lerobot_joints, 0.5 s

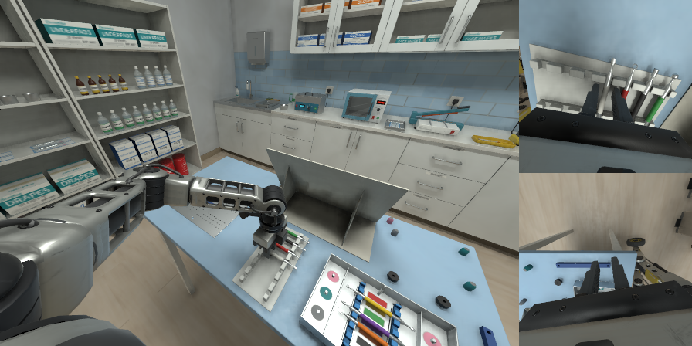R joints 103 98 -109 122 -95 86 109, 300 -421 150, 0 0 -100, -100 -9 0, 22. L joints 66 40 -89 99 -110 79 -36, 422 158 27, 0 0 -100, 99 -14 0, 24. Torso joints 480. Base. Camera 119 40 532, 74 38 -55, 46 -89 0
{"right_j1.pos": 103.2, "right_j2.pos": 97.8, "right_j3.pos": -109.3, "right_j4.pos": 121.5, "right_j5.pos": -94.9, "right_j6.pos": 85.6, "right_j7.pos": 108.9, "right_grip.pos": 20, "left_j1.pos": 66.3, "left_j2.pos": 39.7, "left_j3.pos": -89.0, "left_j4.pos": 99.4, "left_j5.pos": -110.4, "left_j6.pos": 79.4, "left_j7.pos": -36.4, "left_grip.pos": 21, "t1.pos": 479.7, "forward.pos": 0.0, "left.pos": 0.0, "turn_left.pos": 0.0}

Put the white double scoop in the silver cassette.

{"right_j1.pos": 103.2, "right_j2.pos": 97.8, "right_j3.pos": -109.3, "right_j4.pos": 121.5, "right_j5.pos": -94.9, "right_j6.pos": 85.6, "right_j7.pos": 108.9, "right_grip.pos": 20, "left_j1.pos": 65.8, "left_j2.pos": 39.4, "left_j3.pos": -89.2, "left_j4.pos": 98.9, "left_j5.pos": -111.0, "left_j6.pos": 78.8, "left_j7.pos": -36.5, "left_grip.pos": 6, "t1.pos": 479.7, "forward.pos": 0.0, "left.pos": 0.0, "turn_left.pos": 0.0}
